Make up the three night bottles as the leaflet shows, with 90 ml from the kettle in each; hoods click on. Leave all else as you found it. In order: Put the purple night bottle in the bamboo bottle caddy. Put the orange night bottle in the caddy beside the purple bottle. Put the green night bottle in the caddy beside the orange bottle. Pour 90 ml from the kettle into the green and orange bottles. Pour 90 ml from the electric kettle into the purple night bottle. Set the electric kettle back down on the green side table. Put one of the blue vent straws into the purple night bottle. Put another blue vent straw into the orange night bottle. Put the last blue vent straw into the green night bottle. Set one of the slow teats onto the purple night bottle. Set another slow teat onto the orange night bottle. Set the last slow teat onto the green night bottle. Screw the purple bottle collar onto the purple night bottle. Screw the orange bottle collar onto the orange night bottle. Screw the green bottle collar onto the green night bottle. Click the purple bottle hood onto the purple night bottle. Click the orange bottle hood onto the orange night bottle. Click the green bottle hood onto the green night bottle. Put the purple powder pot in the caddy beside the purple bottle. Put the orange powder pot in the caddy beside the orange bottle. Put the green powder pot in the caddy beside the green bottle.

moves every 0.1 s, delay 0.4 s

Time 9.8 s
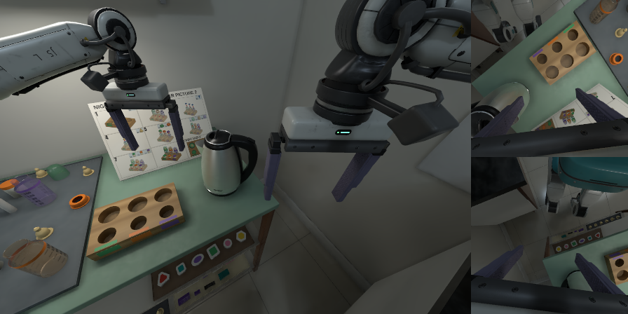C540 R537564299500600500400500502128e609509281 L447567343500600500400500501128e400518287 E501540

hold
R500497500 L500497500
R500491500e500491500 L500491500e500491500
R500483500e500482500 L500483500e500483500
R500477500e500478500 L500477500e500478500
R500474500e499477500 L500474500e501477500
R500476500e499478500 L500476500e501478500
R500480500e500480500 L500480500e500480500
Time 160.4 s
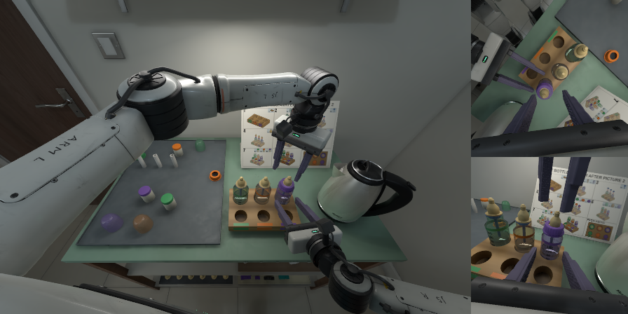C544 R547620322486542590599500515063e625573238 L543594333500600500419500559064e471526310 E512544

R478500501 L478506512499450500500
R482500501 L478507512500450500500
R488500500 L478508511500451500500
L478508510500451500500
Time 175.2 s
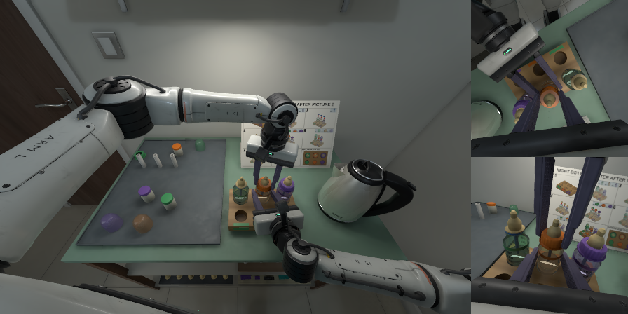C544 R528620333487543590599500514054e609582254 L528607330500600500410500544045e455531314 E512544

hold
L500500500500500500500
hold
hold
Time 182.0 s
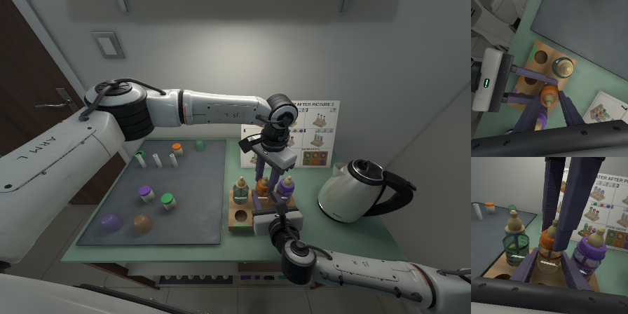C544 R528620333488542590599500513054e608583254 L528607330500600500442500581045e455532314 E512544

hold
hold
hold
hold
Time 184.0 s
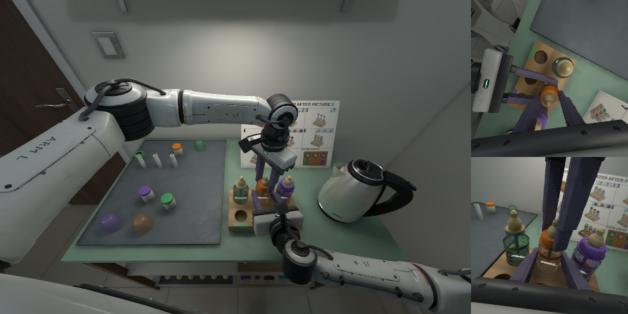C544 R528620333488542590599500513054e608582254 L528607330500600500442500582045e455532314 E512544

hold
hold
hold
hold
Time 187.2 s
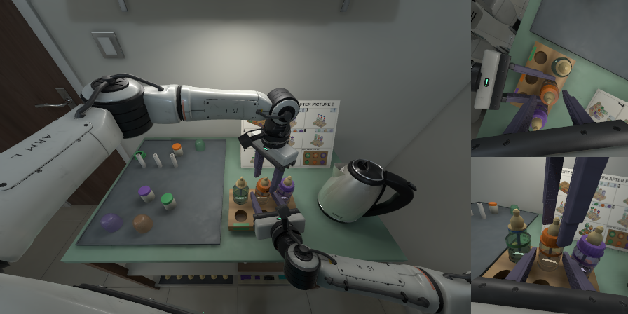C544 R528620329487542590599500515063e610582252 L528602330500600500443500582064e454529314 E512544

R476500495 L454493517497469503500
R475500499 L452497519496461503500
R474500500 L453501520495456502500
R477500501 L454504521494454501500
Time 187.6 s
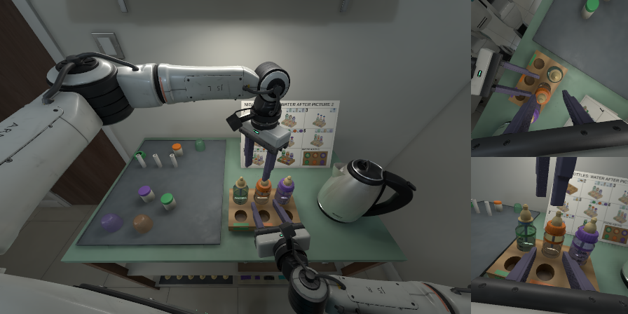C544 R527620320487542590599500515063e610584250 L518592333499600499433500574064e446523314 E512544

R481500501 L455505521494453501500e470504494
R487500500 L456507522494452500500e468503491
L457508523495452499500e468505490
L457509524495453498500e469507489
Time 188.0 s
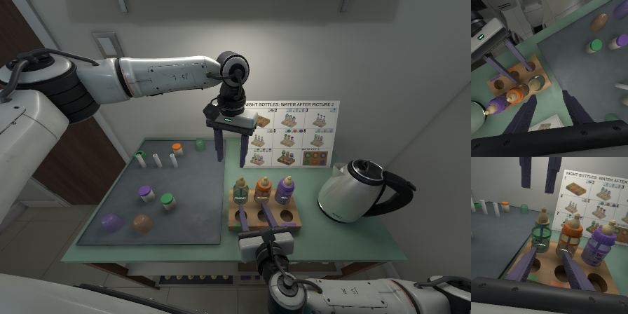C544 R516620318487542590599500515063e600590253 L497590341498600492403500526064e431523313 E512544

L458511524496453497500
L458512525497453496500
L458511525498452495500
L458512526499452495500
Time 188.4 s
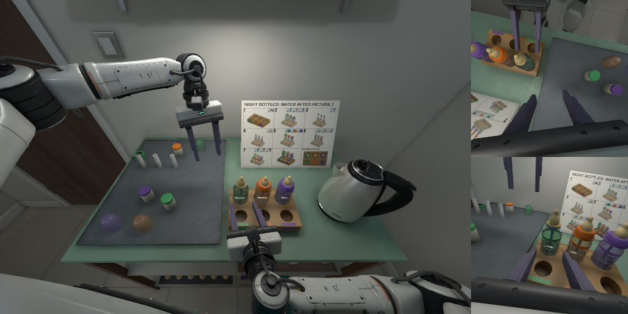C544 R510620318487542590599500514063e594592255 L478593351508599485411500454064e417525309 E512544

L458512526499453495500
L457513526500453495500
L455514527502452495500e475504479
L454514526503452495500e477503479
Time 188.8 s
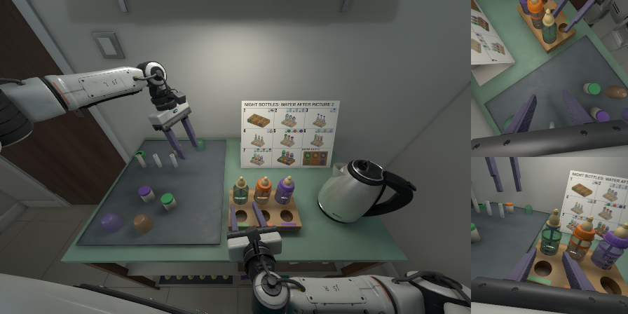C544 R510620318487542590599500515063e594592255 L458598361524597491466500406064e403529303 E512544

L453514525504453495500e481504482
L451515524504452496500e485502484
L450515522505452497500
L449515520506452498500
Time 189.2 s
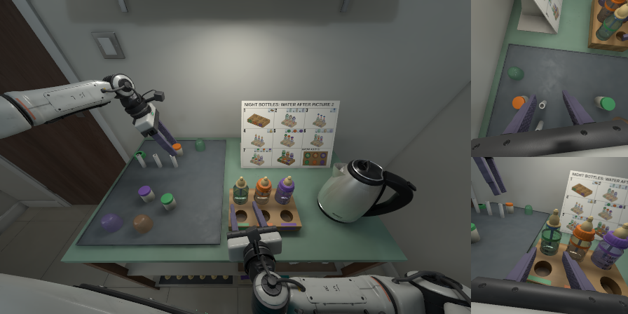C544 R510620318487542590599500515063e594592255 L439604373531594513538500408064e392532295 E512544

L448517518506452499500
L450517516505456500500
L452516513504463501500
L457515510503473501500
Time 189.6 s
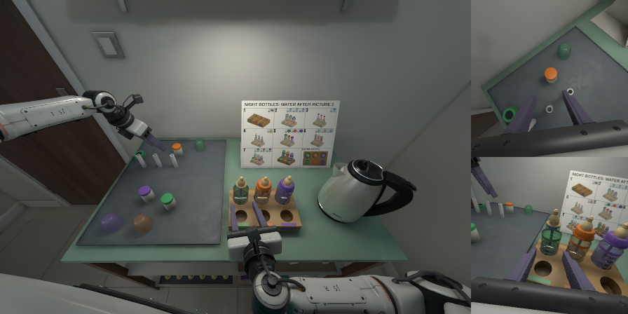C544 R510620318487542590599500515063e594592255 L417611384518591537591500457064e385534288 E512544

L464514507502484501500
L476510505501493501500
hold
hold
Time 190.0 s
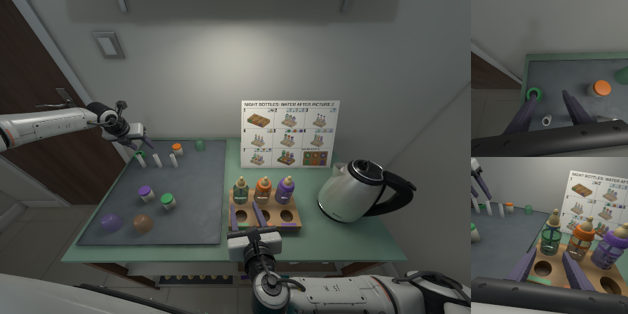C544 R510620318487542590599500515063e594592255 L394618391490588547598500522064e386535289 E512544

hold
hold
hold
hold
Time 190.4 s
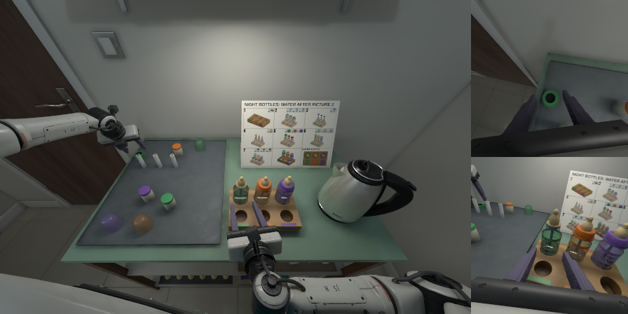C544 R510620318487542590599500515063e594592255 L384622393482587546593500536064e388538291 E512544

L499500500
hold
hold
hold
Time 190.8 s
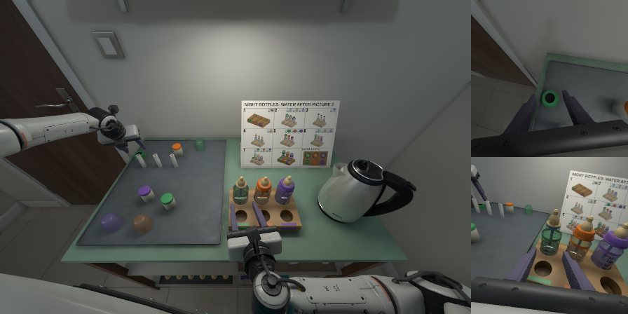C544 R510620318487542590599500515063e594592255 L384622393482587546593500536064e388538291 E512544

L500508502
L499516503
L498517504
L498514504
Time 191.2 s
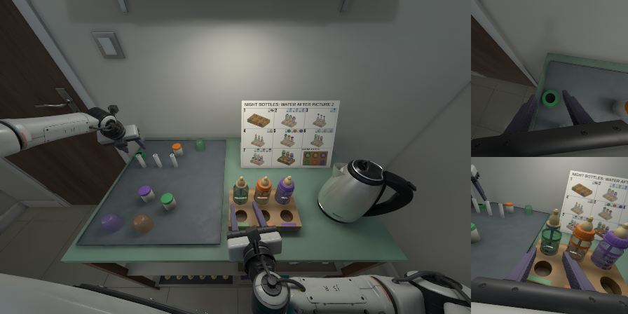C544 R510620318487542590599500515063e594592255 L383622393482587546593500536064e388538291 E512544

L499512503
L499511502
Le503500502
hold
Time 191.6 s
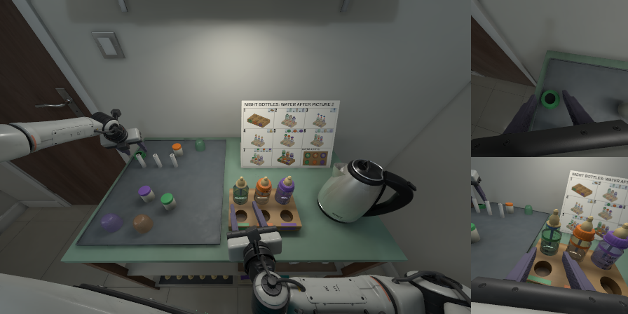C544 R510620318487542590599500515063e594592255 L383628394482587546593500536064e390541293 E512544

R500500500 L500499500
L500501500
hold
hold
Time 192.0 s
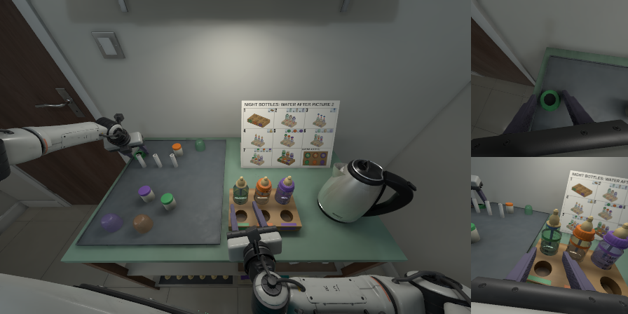C544 R510620318487542590599500515063e594592255 L383632395482587546593500536064e393543295 E512544

hold
hold
hold
hold
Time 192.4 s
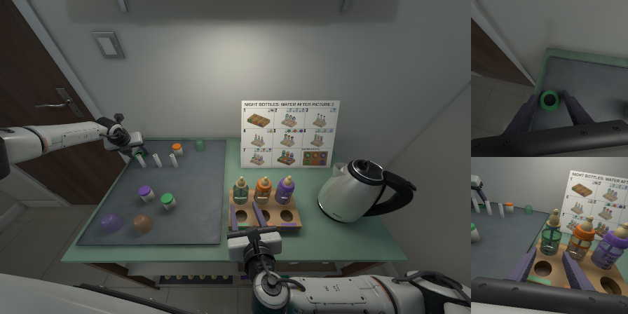C544 R510620318487542590599500515063e594592255 L383632395482587546593500536064e393543295 E512544

hold
hold
hold
hold
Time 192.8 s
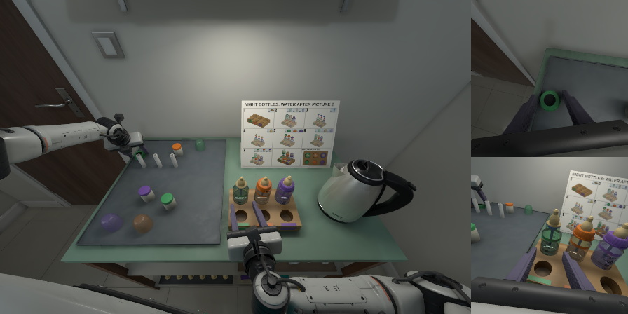C544 R510620318487542590599500515063e594592255 L383632395482587546593500536064e393543295 E512544

hold
hold
hold
hold
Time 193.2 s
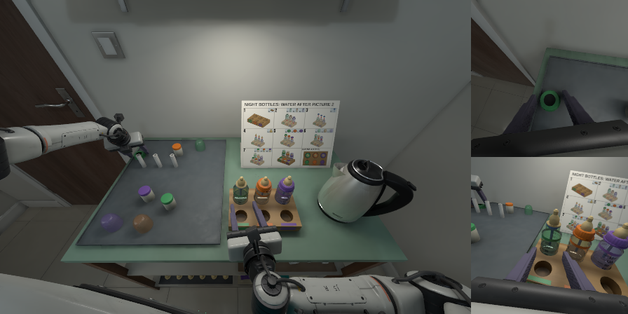C544 R510620318487542590599500515063e594592255 L383632395482587546593500536064e393543295 E512544

hold
hold
hold
L500500500500500500479
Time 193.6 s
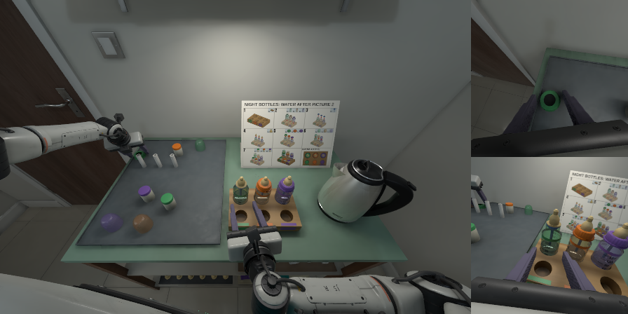C544 R510620318487542590599500515063e594592255 L383632395482587546593500536064e393543295 E512544

hold
hold
hold
hold
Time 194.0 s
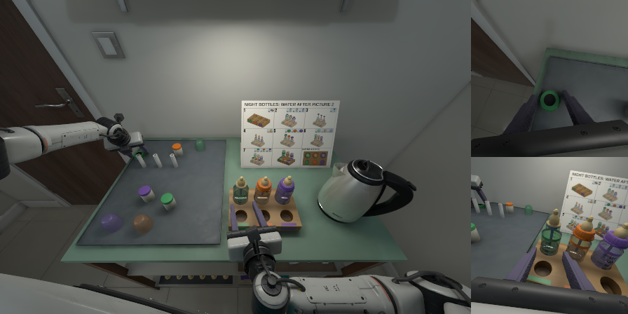C544 R510620318487542590599500515063e594592255 L383632395482587546593500536064e393543295 E512544

hold
hold
hold
L500500500500500500497
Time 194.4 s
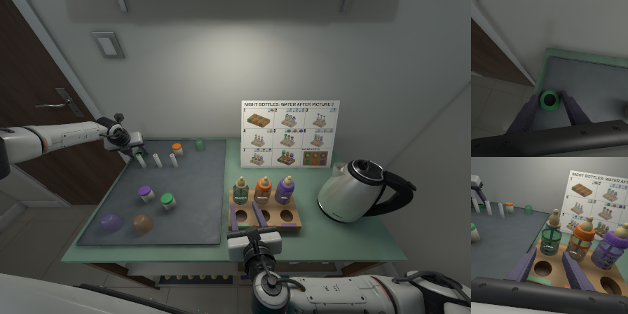C544 R510620318487542590599500515063e594592255 L383632395482587546593500536058e393543295 E512544

R499500504 L501492500
R499500510 L502478500
R498500514 L509470498
R497500517 L519469496500501500500
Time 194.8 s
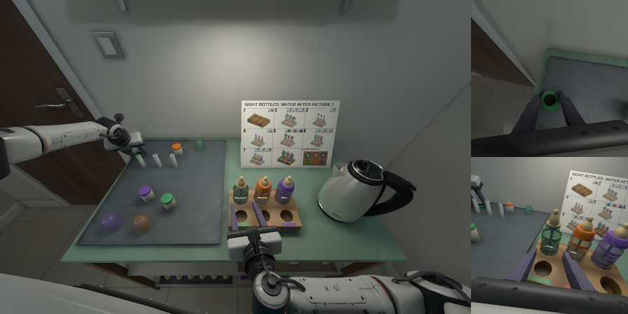C544 R510620318487542590599500515063e594592255 L383632395482587546593500536045e393543295 E512544

R497500519 L530471494500504500500
R497500520 L539472491500508499500
R498500517 L544474488500512499500
R499499512 L547477485500515500500e492488490
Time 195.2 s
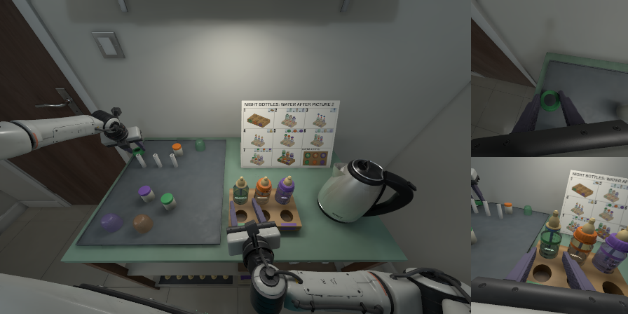C544 R510620322487542590599500514063e593591257 L385624395482587547593500536045e390539293 E512544

R499500507 L548480483500517500500
L548483481499518500500
L548485479499518500500
L548487478499518499500
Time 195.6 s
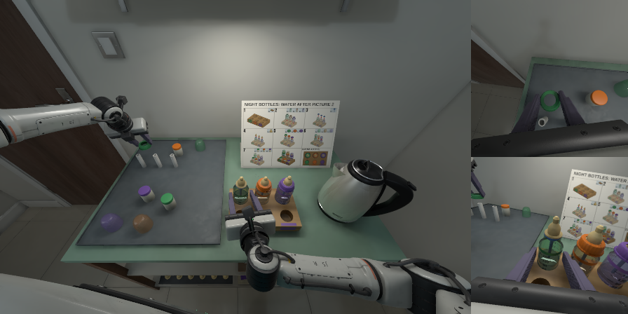C544 R508620331487542590599500514063e592590260 L401611391488586549597500525045e386533289 E512544

L548488476500519499500
L548489475500519500500e499494498
L547490474499518500500e501494501
L547491473499518499500e502496502
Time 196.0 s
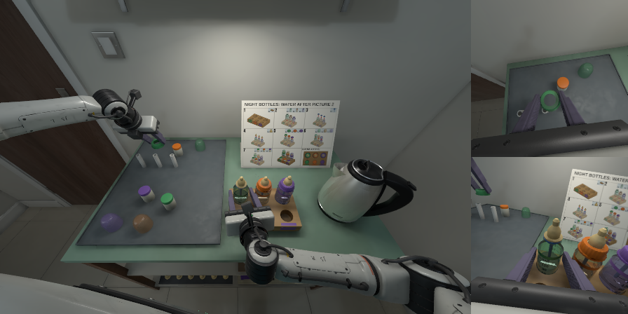C544 R508620332487542590599500514063e591589260 L422603382500586550600501498045e384530286 E512544

L546492471499519499500e503497503
L546492471500519500500e505495505
R500499500 L546492471500518500500
L546493471499518500500
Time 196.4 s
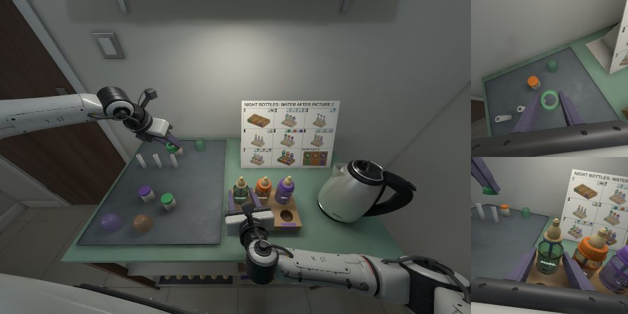C544 R508621332487542590599500515063e591589260 L444598371514586548595501470045e383528285 E512544

L546493471499518499500
L546494471500518499500
L546494471500519500500e516493515
L547495471500519500500e520491517
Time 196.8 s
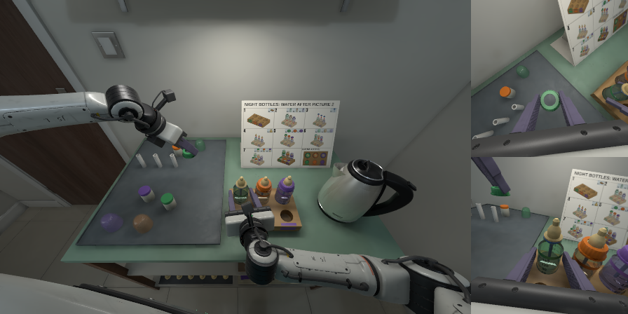C544 R508620332487542590599500515063e591589260 L462595360526587543585501447045e385526287 E512544

L546496473499517499500e523493518
L543497474499515499500e523495517
L538499477500511500500
L533501480500507500500
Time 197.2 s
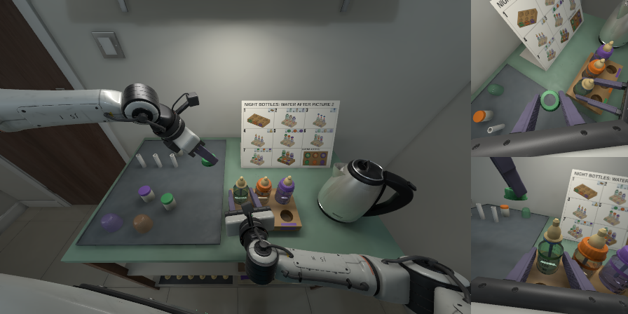C544 R508620332487542590599500514063e591589260 L485591345538587532564501423045e391524293 E512544

L522502487
L509501495
hold
hold
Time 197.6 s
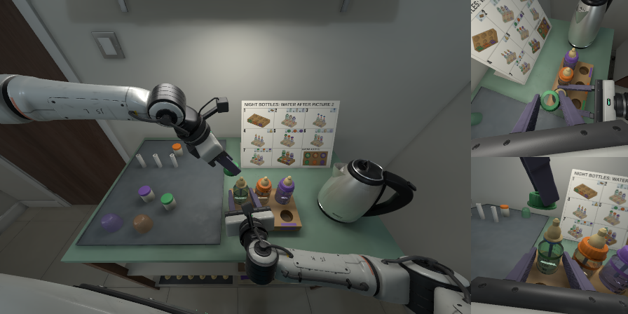C544 R508620332487542590599500514063e591589260 L504590334544587523545500411045e402521301 E512544

hold
hold
hold
hold
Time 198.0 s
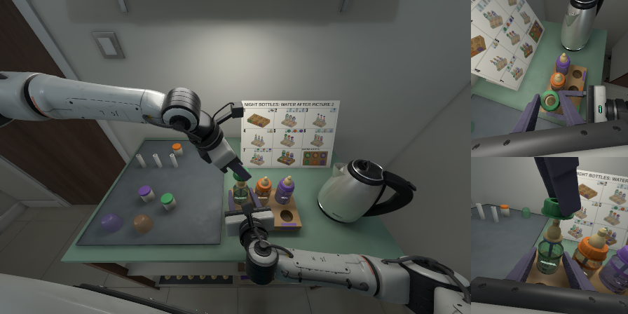C544 R508620332487542590599500515063e591589260 L510591331545587521543500410045e407521304 E512544

hold
hold
hold
hold
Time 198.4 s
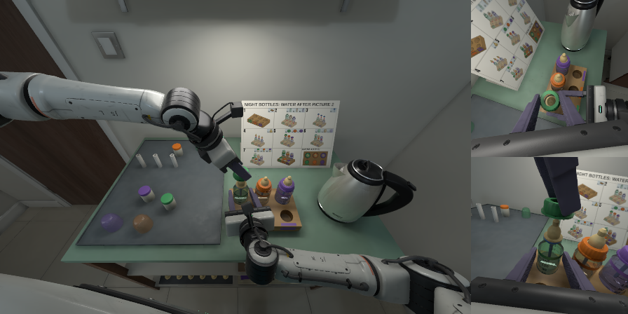C544 R508620332487542590599500515063e591589260 L510591331545587521543500410045e406521304 E512544

hold
hold
hold
hold
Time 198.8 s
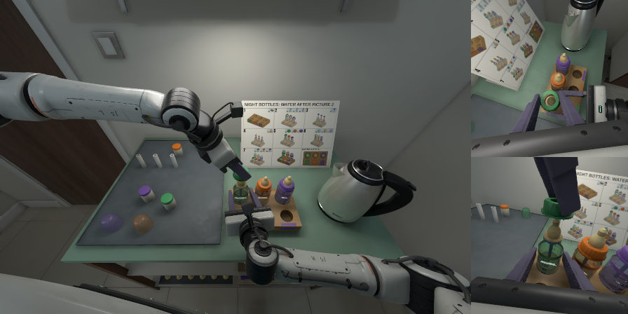C544 R508620332487542590599500515063e591589260 L510591331545587521543500410045e406521304 E512544

L500501500
L501508499
L501517499
L500522499
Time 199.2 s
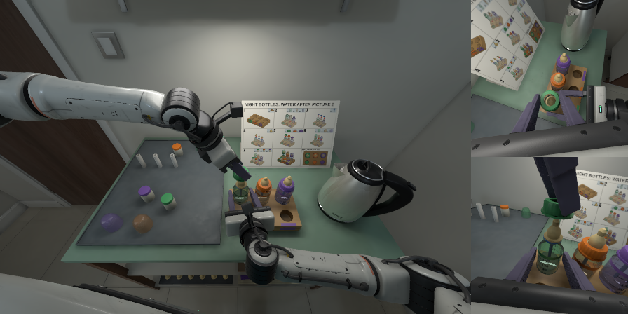C544 R508620332487542590599500515063e591589260 L510591331545587521543500410045e406521304 E512544

L500523500
L500520500e502505502
L500515500e503505502
L500509500e501504501
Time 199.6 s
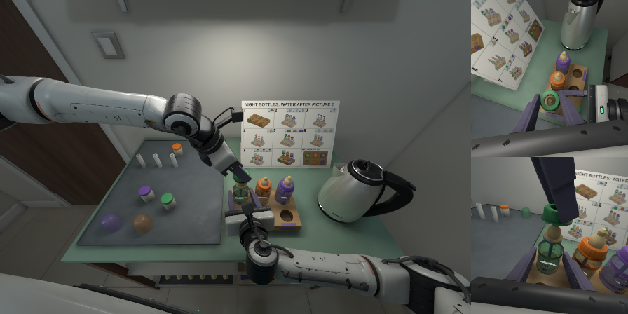C544 R508620332487542590599500515063e591589260 L510594330545587521543500410045e407522304 E512544

L500506500
hold
hold
hold
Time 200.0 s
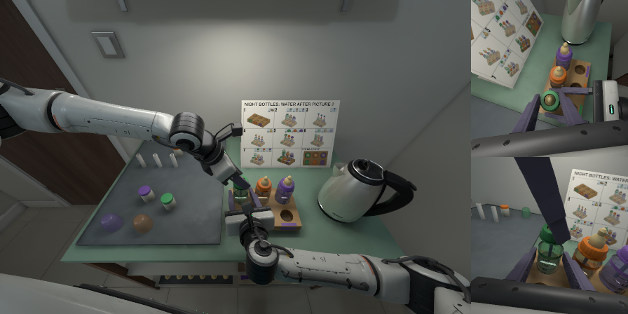C544 R508620332487542590599500515063e591589260 L510602330545587521543500410045e408526305 E512544

hold
hold
hold
hold
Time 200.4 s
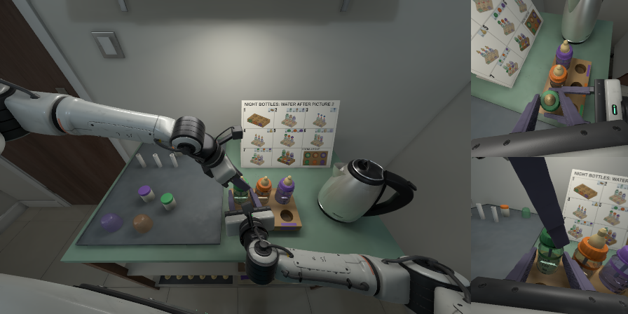C544 R508620332487542590599500515063e591589260 L510604330545587521543500410045e408526306 E512544

hold
hold
hold
hold
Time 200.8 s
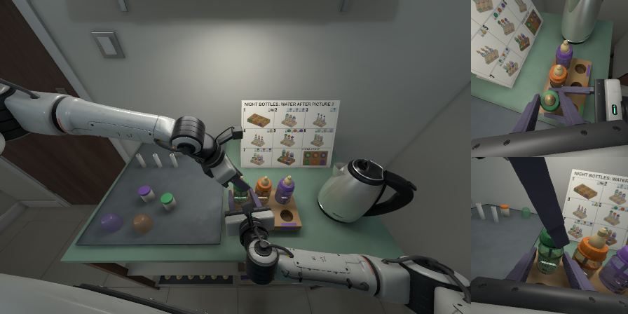C544 R508620332487542590599500515063e591589260 L510604330545587521543500410045e408526306 E512544

R500500500500500500485 L500500500500500500512
hold
hold
hold
